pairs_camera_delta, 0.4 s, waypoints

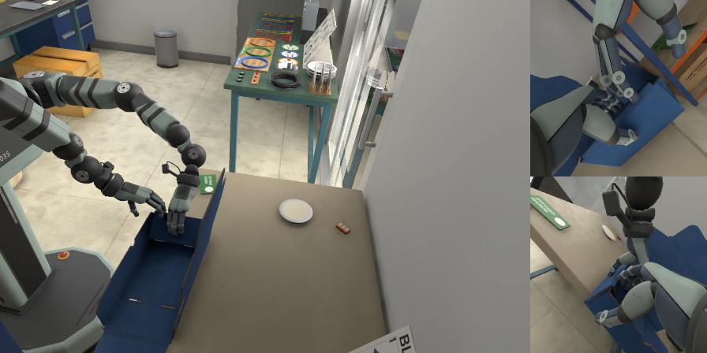R -325 100 989, 15 77 62, 99 -11 -11, 65, tips 12 0 104, 17 79 105, 3 78 105, -11 79 102. L -248 138 989, -12 89 44, 13 -43 89, 45, tips 13 -9 105, 18 -66 106, 4 -67 105, -10 -63 102. Base. Camera 1628, 9 -78 -62

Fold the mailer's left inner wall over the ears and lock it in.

R: position x=+3 y=+2 z=-4 rotation rx=-0.1 ry=-1.3 rz=+1.6 grip=-3 thumb thumb_x=+0 thumb_y=+0 thumb_z=+0 index index_x=+1 index_y=-5 index_z=+0 middle middle_x=+0 middle_y=+0 middle_z=+0 ring ring_x=+0 ring_y=+0 ring_z=+0 | L: position x=+1 y=+2 z=+0 rotation rx=-0.1 ry=+0.0 rz=+0.1 grip=-1 thumb thumb_x=+0 thumb_y=-1 thumb_z=+0 index index_x=+0 index_y=+0 index_z=+0 middle middle_x=+0 middle_y=-1 middle_z=+0 ring ring_x=+0 ring_y=+0 ring_z=+0 | base forward=+0 left=+0 turn_left=+0.0
